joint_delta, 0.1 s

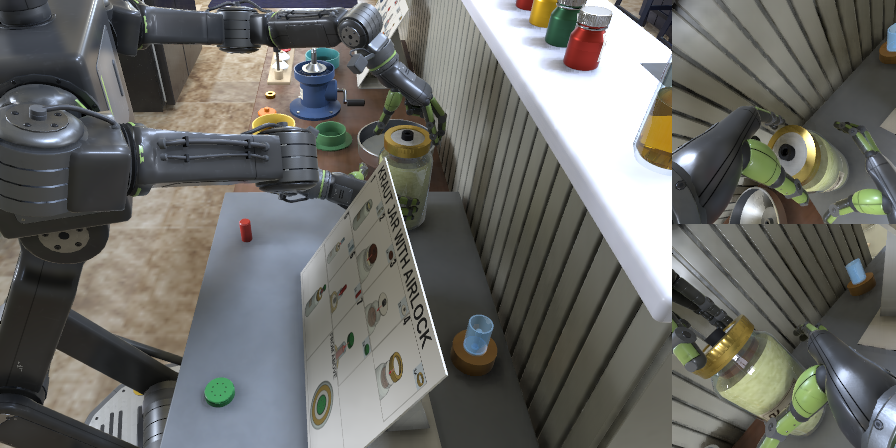R joints 71 -16 -131 63 -165 94 33, 573 78 902, 91 34 -25, 35 -94 0, 96, tips 15 -36 106, 21 130 107, 4 130 108, -13 130 104, -31 125 83. L joints 71 29 -65 85 59 -68 21, 601 90 1010, 0 0 -100, -87 50 -1, 96, tips 15 12 123, 24 -105 125, 6 -106 125, -10 -40 66, -22 -39 60. Torso joints 475. Base. Camera 228 -754 1540, 20 74 -64, 97 -26 0

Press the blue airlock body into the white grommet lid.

R530525514626514588515500t499499500i500500500m500500500r500500500l500500500 L519498506503507476505500t500499500i500499500m500500500r500500500l500500500 B500500500
